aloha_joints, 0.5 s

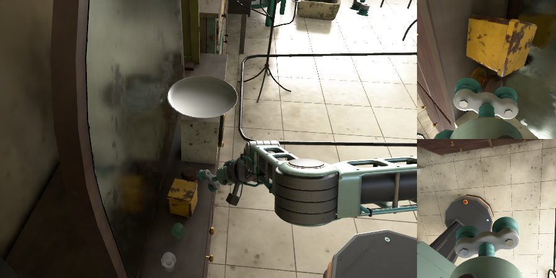R joints 152 -2 41 76 32 -74 133, 526 -6 470, -2 16 -99, 80 -59 -11, 40. L joints 108 65 41 107 33 46 -124, 573 495 80, 66 37 -65, 59 29 76, 40. Torso joints 565. Camera 76 902 858, 56 -46 -69, -63 -77 0
[1.893, 1.126, 0.714, 1.876, 0.572, 0.806, -2.171, 1.00, 2.657, -0.041, 0.720, 1.327, 0.551, -1.292, 2.328, 1.00, 0.565]

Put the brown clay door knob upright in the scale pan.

[1.887, 0.995, 0.795, 1.635, 0.777, 0.321, -2.126, 1.00, 2.656, -0.041, 0.720, 1.328, 0.551, -1.291, 2.328, 1.00, 0.565]
